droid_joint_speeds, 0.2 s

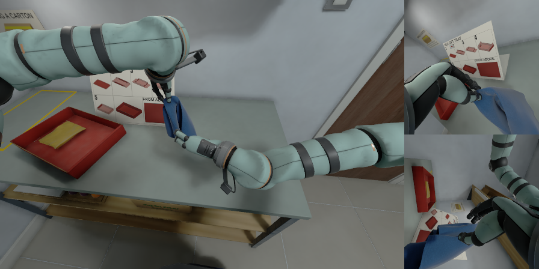R joints 96 45 -95 124 -21 -48 92, 458 104 990, 72 52 -46, -18 78 59, 31, tips 12 18 104, 18 61 105, 3 61 106. L joints 110 60 -76 107 119 -132 167, 549 176 1061, 12 -6 -99, -64 -77 -4, 0, tips 12 -29 106, 19 -42 105, 2 -41 106. Torso joints 195. Base. Head 8 36. Camera 177 13 1315, 68 11 -73, 14 -99 -3

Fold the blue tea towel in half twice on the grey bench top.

[0.35, -0.06, -0.27, -0.03, 0.09, 0.11, -0.46, 0.61, 0.000, 0.000, 0.000, 0.000, 0.000, 0.000, 0.000, 0.000, 0.000, 0.00, 0.00, 0.00, 0.00, 0.00, 0.00, 0.00, 1.00, 0.000, 0.000, 0.000, 0.000, 0.000, 0.000, 0.000, 0.000, 0.000, 0.000, 0.000, 0.000, 0.00, 0.00, 0.00]
